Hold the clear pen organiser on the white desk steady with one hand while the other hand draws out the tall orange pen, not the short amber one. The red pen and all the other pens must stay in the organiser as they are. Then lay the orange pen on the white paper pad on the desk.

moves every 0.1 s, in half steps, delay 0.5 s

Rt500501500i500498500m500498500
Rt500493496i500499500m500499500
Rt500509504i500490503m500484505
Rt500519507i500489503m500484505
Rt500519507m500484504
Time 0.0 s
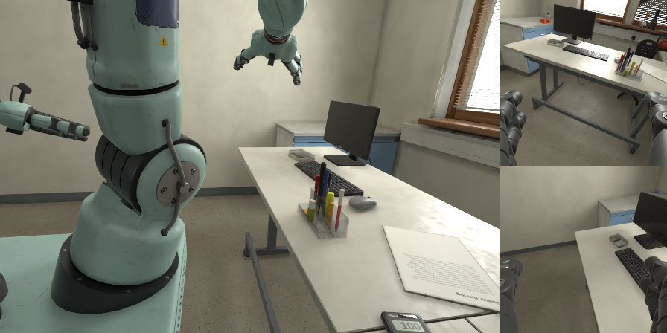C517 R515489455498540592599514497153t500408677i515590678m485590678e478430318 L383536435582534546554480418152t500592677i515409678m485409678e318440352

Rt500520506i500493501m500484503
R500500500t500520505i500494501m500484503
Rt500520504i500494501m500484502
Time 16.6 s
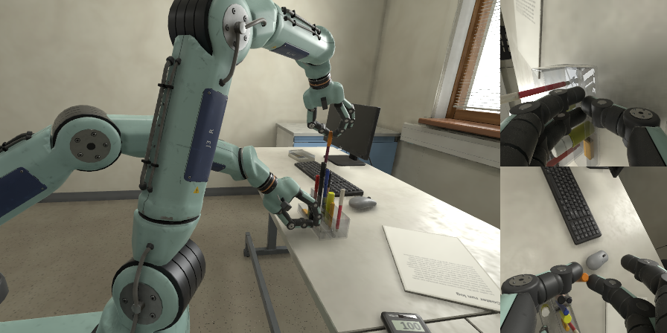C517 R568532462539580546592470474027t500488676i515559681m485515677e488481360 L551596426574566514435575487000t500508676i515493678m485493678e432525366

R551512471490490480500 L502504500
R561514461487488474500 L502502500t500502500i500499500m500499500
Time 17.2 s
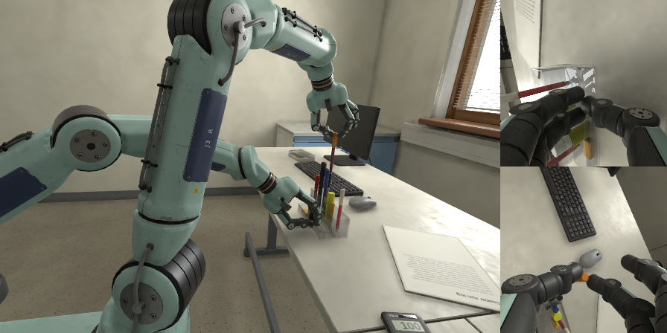C517 R574534459544578544590461479027t500488676i515559681m485515677e488481359 L551596426573567514435575487000t500508676i515492678m485492678e432525366

R557520451481484472500 L496488500i500497500m500497500
R555520451479484474500 L496486500
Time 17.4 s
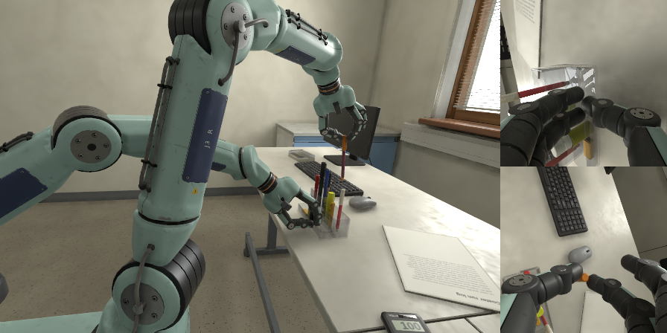C517 R581535454549576542586452486027t500488676i515559681m485515677e488480358 L551596426573567514434574487000t500509676i515491678m485491678e432525366

R551520453477484473500 L494484498t500501500
R547522453477482473500 L490480498
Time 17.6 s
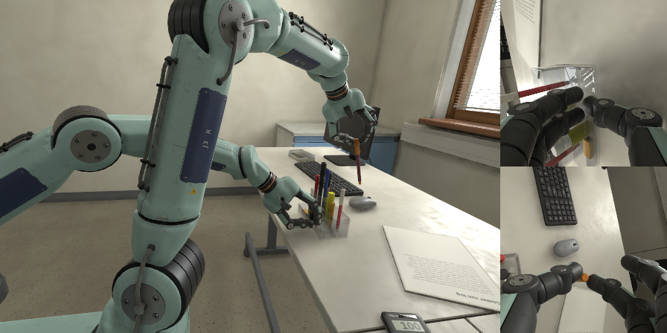C517 R588537449555573541581442495027t500488676i515559681m485515677e488480357 L551595426573567514434574487002t500513676i515488678m485488678e432524365

R543524453477482475500 L488478498
R539526451477482475500 L486476498
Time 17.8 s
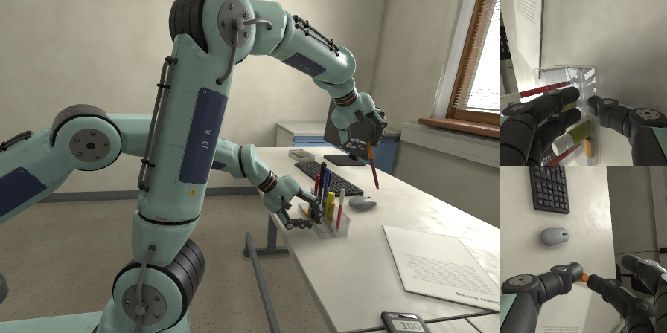C517 R595539444560570539574433504027t500488676i515559681m485515677e489480357 L551594426573567514434574487009t500516677i515484678m485484678e431524365

R535526453477482475500 L482476498
R531528455474480477500 L478470496
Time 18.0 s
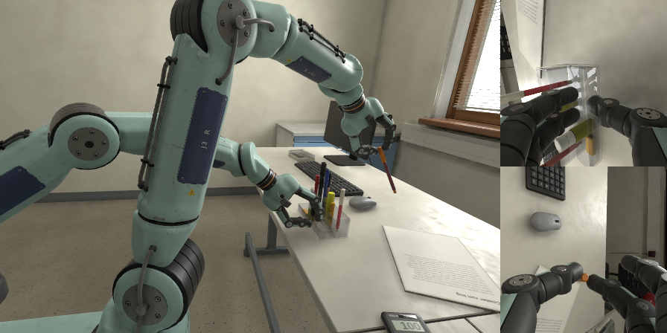C517 R601541439564567537567427514027t500488676i515559681m485515677e490480356 L551593426573567514434574487010t500516677i515484678m485484678e431523365

R529530455474480479500 L474470493
R525532457474480481500 L470470493
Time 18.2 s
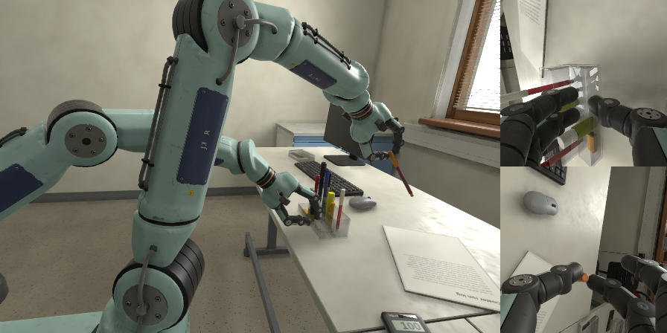C517 R606544434568564536559423525027t500488676i515559681m485515677e490480355 L549591426573567514434574487010t500517677i515484678m485484678e430521364

R521532456474480481500 L464470493
R517534456474478481500 L462472493e472464485
